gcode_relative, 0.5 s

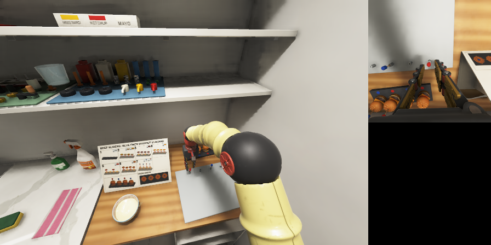R 570 130 104, 0 -1 -100, -15 99 -1, 30. Base. Camera 65 190 807, 82 -3 -57, -4 -100 0

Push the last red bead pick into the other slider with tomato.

G91 G1 X-1.5 Y0.4 Z-7.3
